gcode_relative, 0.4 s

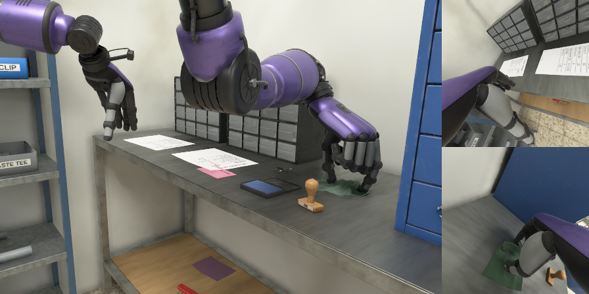R 614 -763 909, 0 0 -100, -64 -77 0, 44, tips 26 34 218, 26 132 220, 11 76 130, -17 70 115, -37 69 104. L 764 -26 1007, 0 0 -100, -100 0 0, 168, tips 26 19 216, 37 -182 218, 7 -183 219, -22 -184 213, -49 -181 180. Camera -349 -502 1207, 97 11 -22, 11 -99 1

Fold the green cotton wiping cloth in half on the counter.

T1 G91 G1 X7.7 Y11.1 Z16.9 A-1.1 B-1.9 C1.0 S36.1
T1 M100 (thumb) 0.5 2.6 -0.2
T1 M100 (index) 0.4 -1.9 0.1
T1 M100 (middle) 0.1 0.8 -0.2
T1 M100 (ring) 0.0 0.0 -0.1
T1 M100 (little) -0.2 -0.9 0.7
